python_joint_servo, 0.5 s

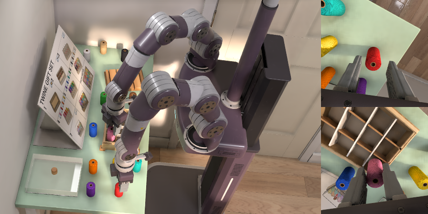R joints -41 37 21 90 0 31 -5, 379 87 100, 0 0 -100, -72 69 0, 30. L joints 25 22 30 118 1 10 -10, 323 312 90, 0 0 -100, -27 96 0, 46. Torso joints 733. Base. Camera 335 1106 1522, -7 -63 -77, -99 -4 13
right.servo_j([-0.715, 0.644, 0.374, 1.575, -0.007, 0.545, -0.085])
right.gripper.move(0.030)
left.servo_j([0.437, 0.387, 0.518, 2.061, 0.011, 0.170, -0.172])
left.gripper.move(0.046)
torso.move(0.733)
base.move(0.000, 0.000, 0.000)

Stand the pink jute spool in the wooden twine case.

right.servo_j([-0.716, 0.716, 0.404, 1.542, -0.008, 0.470, -0.083])
right.gripper.move(0.000)
left.servo_j([0.433, 0.477, 0.562, 2.005, 0.024, 0.089, -0.181])
